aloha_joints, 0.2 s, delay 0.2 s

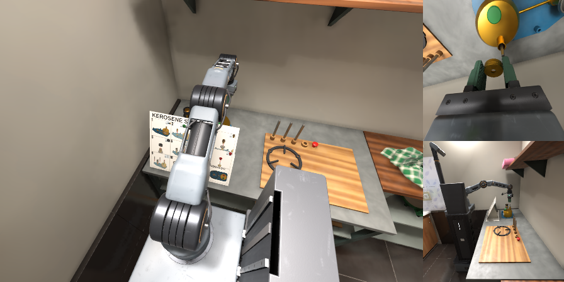R joints 88 62 43 0 74 -169, 83 -627 249, 0 0 -100, 99 -16 0, 33. Torso joints 595. Base. Head -75 52. Camera -41 94 836, 16 -59 -79, -97 -26 0
[1.533, 1.086, 0.759, -0.001, 1.294, -2.944, 0.36, 0.595, 0.000, 0.000, 0.000, -1.308, 0.909]

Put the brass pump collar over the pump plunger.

[1.508, 1.144, 0.661, -0.001, 1.333, -2.919, 0.32, 0.595, 0.000, 0.000, 0.000, -1.306, 0.909]
